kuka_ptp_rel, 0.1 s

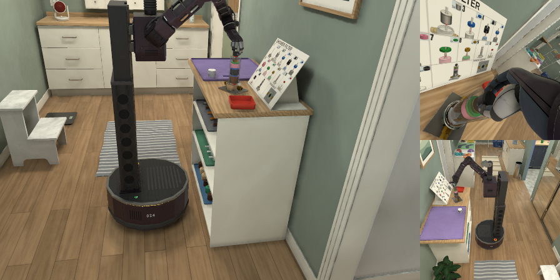R joints 137 10 -138 103 107 -79 135, 489 -100 1068, 0 0 -100, 41 -91 0, 24, tips 14 23 104, 20 57 104, 6 60 105, -8 34 53, -18 33 48. Torso joints 655. Base. Camera -31 -1793 1463, 20 86 -46, 98 -21 5

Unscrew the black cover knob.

PTP_REL {A1 1.16, A2 3.58, A3 0.23, A4 4.84, A5 -6.68, A6 5.12, A7 -6.69}
GRIP(8.5)
SET_thumb({thumb_x -1.3, thumb_y -4.2, thumb_z 3.9})
SET_index({index_x 0.0, index_y 2.6, index_z 1.5})
SET_middle({middle_x -0.3, middle_y 2.2, middle_z 1.7})
